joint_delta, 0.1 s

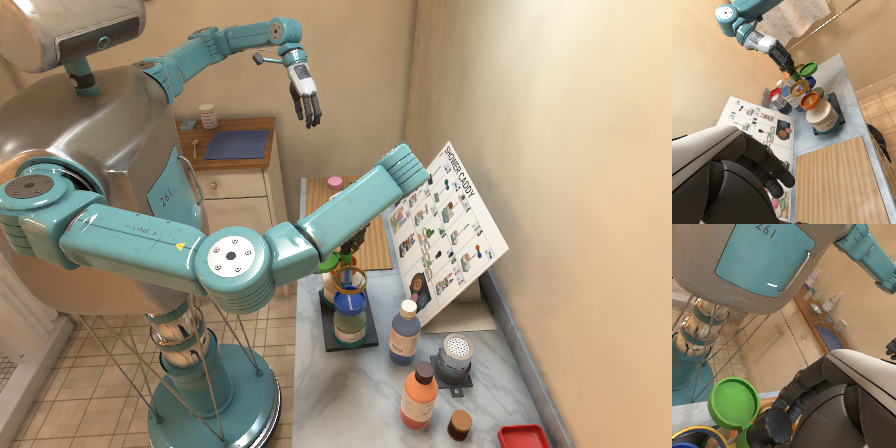R joints 85 24 -71 64 114 -99 -85, 484 -119 262, -1 0 -100, -63 78 1, 31, tips 14 22 124, 21 68 126, 4 68 125. L joints 92 79 -75 114 111 -69 -25, 403 301 321, 0 0 -100, -50 87 1, 37, tips 15 -21 125, 21 -73 126, 4 -73 126. Torso joints 398. Base. Camera 448 -692 787, 2 76 -65, 100 -5 -3

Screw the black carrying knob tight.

R473604512670453677791498t500499500i500499500m500496500 L500500500498502500497501t500500500i500500500m500500500 B500500500
